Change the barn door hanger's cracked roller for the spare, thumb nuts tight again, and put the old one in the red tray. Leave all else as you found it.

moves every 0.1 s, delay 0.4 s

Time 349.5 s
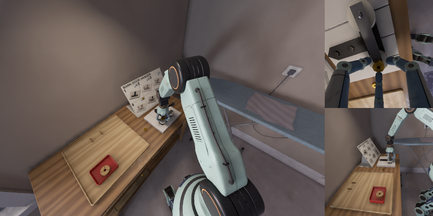C549 R504678376500600500505500400040t500472646i524514646m476514646e523548324

Ri496498500
Rt500505500i496498500m504498500
Ri496498500m504498500
Rt500505500i496498500m504498500
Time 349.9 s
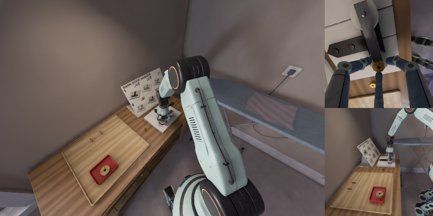C549 R504678376500600500508500400039t500473646i524514646m477514646e523548324

Rt500499500i496497500m501500500
Rt500502499i498498499m503498499
Rt500507497i492495496m509494496
Rt500511496i489494494m513492494
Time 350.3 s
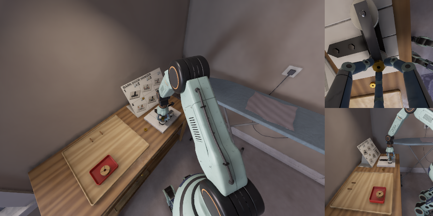C549 R504678376500600500508500400027t500479647i518511647m481511647e523548324

hold
R500500500
Rm511493494
Rt500509496i490493495
hold
R500500500500501500500
R500500500500509500500
R500500500500518500500
R500500500500529500500
R500500500500538500500
R500500500500547500500i489494494m511491494
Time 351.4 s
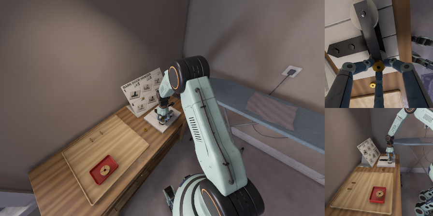C549 R504678376500600500508500400024t500480646i517510646m483510646e523548324

R500500500500553500500t500511495i487493493m512490493
R500500500500556500500t500512494i485492492m514489492
R500500500500556500500t500513494m515488491
R500500500500556500500
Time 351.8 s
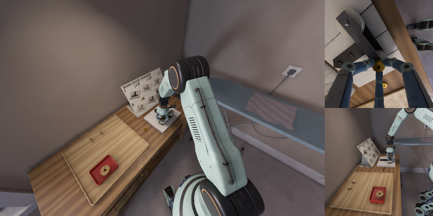C549 R504678376500600500468500405024t500480646i517509646m483511646e523548324

R501500500500556500500i485491492
R501500500500556500500
R501500500500557501500
R501500500500557501500
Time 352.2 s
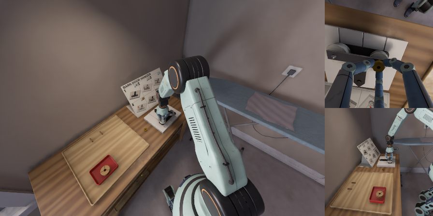C549 R504678376500600501409501458023t500481646i516510646m483510646e523548324

R501500499500556500500
R501500499500556500500
R501500499500556500500
R501500499500556500500
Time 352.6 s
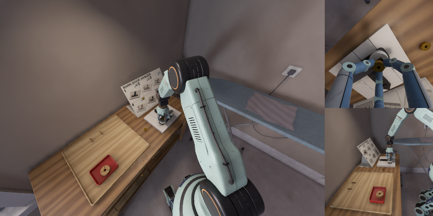C549 R504678376500600501408500539023t500481646i516510646m483510646e523548324

R501500499500556500500
R501500499500556501500
R500500499500556501500
R500500499500557500500m514487492
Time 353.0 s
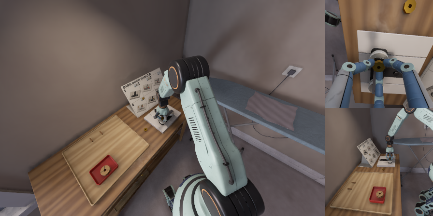C549 R504678376500600501468500595023t500481646i516510646m483511646e523548324

R500500499500557500500
R500500499500556500500
R500500499500556500500
R500500499500556500500
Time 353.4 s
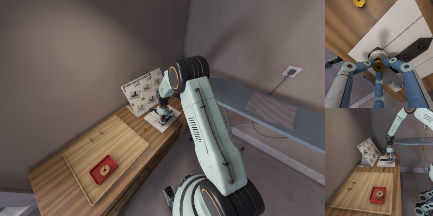C549 R504678376500600500549500587023t500481646i517510646m483510646e523548324

R500500499500555500500
R500500499500548500500
R500500499500540500500
R500500500500530500500
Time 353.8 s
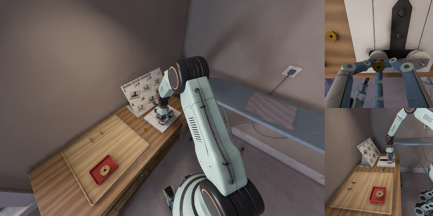C549 R504678376500600500597500522023t500481646i517510646m483510646e523548324

R500500500500521500500
R500500500500512500500t500511496i488493494m511489493
Rt500509496i490494495m509490494
hold
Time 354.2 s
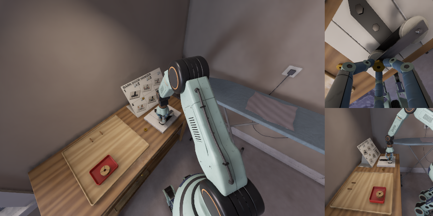C549 R504678376500600500588500452023t500480646i517510646m484510646e523548325

hold
Rt500505498i495497497m505495497
Rt500501500i499500500m501500500
Rt500498500i502501500m498501500
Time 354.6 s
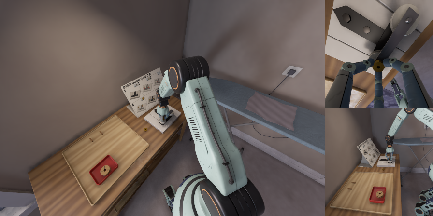C549 R504678376500600500576500435023t500480646i517510646m483509646e523548325

Rt500496500i504502500m497502500
Rt500493500i506503500m493504500
Rt500494500i506503500
Rm496502500
Rt500499500i502501500
hold
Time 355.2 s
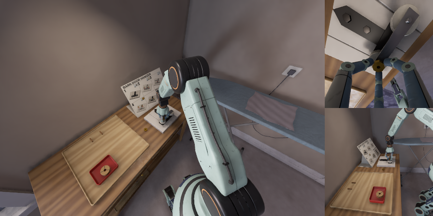C549 R504678376500600500576500435030t500477647i519511646m481511647e523548325

hold
R500500500500491500500
R500500500500481500500
R500500500500471500500
R500500500500462500500
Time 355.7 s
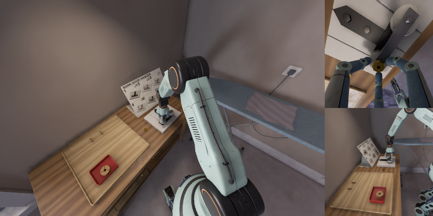C549 R504678376500600500576500435040t500472647i524514646m476514647e523548325

R500500500500453500500
R500500499500447500500
R500500499500445500500
R500500500500445500500
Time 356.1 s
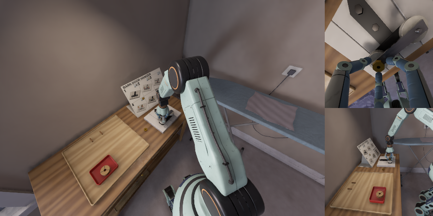C549 R504678376500600500593500464040t500472647i524514646m476514647e523548325

R500500500500444500500
R500500500500443500500
R500500500500444500500
R500500500499445500500
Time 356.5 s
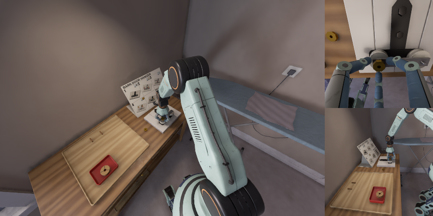C549 R504678376500600500591500540040t500472647i524514646m476514647e523548324

R500500500499444500500
R500500500500444500500
R500500500500444500500
R500500500500444500500
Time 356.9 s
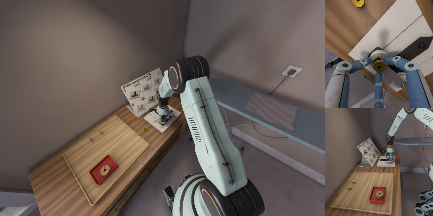C549 R504678376500600500531500595040t500472647i524514646m476514647e523548324

R500500500500444500500
R500500500500444500500
R500500500500444500500
R500500500500444499500
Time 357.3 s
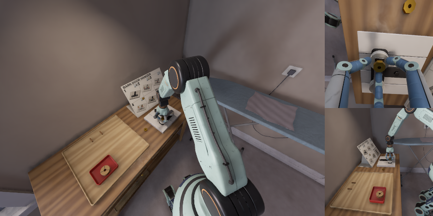C549 R504678376500600500450500587040t500472647i524514646m476514647e523548324

R500500500500444499500
R500500500500444500500
R500500500500444500500
R500500500500443500500
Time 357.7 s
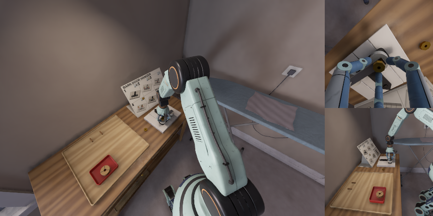C549 R504678376500600500402500521040t500472647i524514646m476514647e523548325

R500500500500444500500
R500500500500446500500
R500500500500452500500
R500500500500460500500
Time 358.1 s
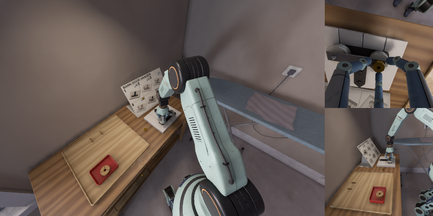C549 R504678376500600500419500441040t500472647i524514646m476514647e523548324

R500500500500470500500
R500500500500479500500
R500500500500489500500
hold
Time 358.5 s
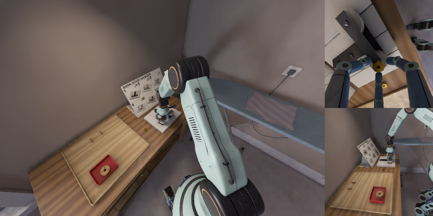C549 R504678376500600500482500402040t500472647i524514646m476514647e523548324

hold
Rt500505500i496498500m505498500
hold
Rt500505500m505498500
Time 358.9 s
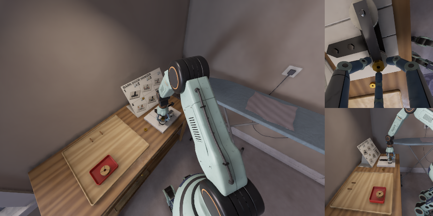C549 R504678376500600500509500400040t500472647i524514646m476514647e523548325

Rt500505500i496498500m505497500
Rt500505500i496498500m504497500
Rt500505500i496498500m505497500
Rt500500499i496498500m500499499
Rt500503499i499499500m503498499
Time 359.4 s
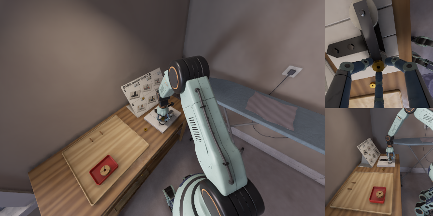C549 R504678376500600500508500400032t500477647i521512646m480512647e523548325

Rt500511496i490494495m512492494
Rt500519492i481489489m521487488
Rt500517492i482489489m520488488
hold
hold
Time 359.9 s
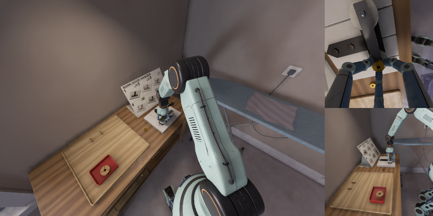C549 R504678376500600500508500400025t500479647i517510647m483510647e523548325

R500500500500508500500
R500500500500519500500
R500500500500530500500
R501500500500538500500m518486489
R501500500500546500500t500517492i482489489m519486488
R501500500500553500500t500519490i480487487m521484486
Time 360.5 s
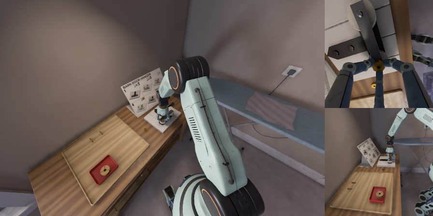C549 R504678376500600500500500400023t500481647i516510646m484511646e523548325

R501500500500556500500t500521489i477486485m524483484
R501500500500556500500t500522488i476485484m525482482
R501500500500557500500
R501500500500556500500
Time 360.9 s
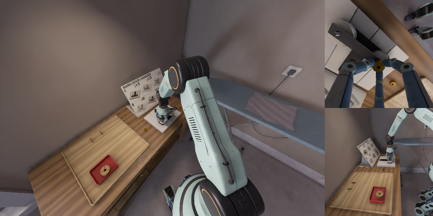C549 R504678376500600500442500418022t500481647i516510646m484511646e523548325

R501500500500556500500
R501500500500556500500
R501500500500556500500
R501500500500556501500t500521489m524481483
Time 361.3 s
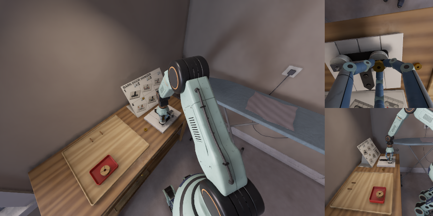C549 R504678376500600501401500489022t500481646i516510646m484511646e523548324

R501500499500556501500
R501500499500556500500
R501500499500557500500
R501500499500555500500
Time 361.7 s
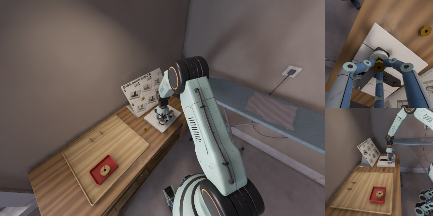C549 R504678376501600501425500566022t500481646i516510646m485511646e523548325

R501500499500550500500
R500500499500544501500
R500500499500537501500i476484484m523480483
R500500499500530500500
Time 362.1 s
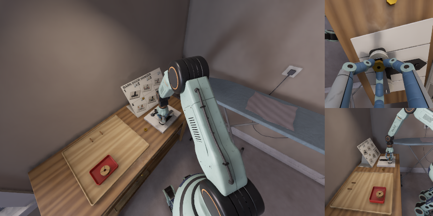C549 R504678376500600501499499600022t500481646i516510646m485511646e523548324

R500500499500525500500
R500500499500520500500
R500500499500519500500
R500500499500519500500
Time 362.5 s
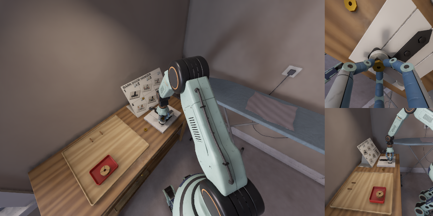C549 R504678376500600500557500582022t500481646i516510646m485511646e523548325

R500500499500518500500
R500500499500518500500
R500500499500518500500
R500500499500518500500
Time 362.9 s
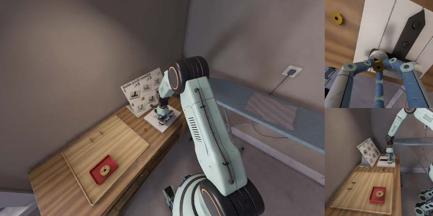C549 R504678376500600500580500560022t500481646i516510646m485510646e523548325

R500500499500519500500
R500500499500519500500m522479483
R500500499500518500500
R500500499500518500500
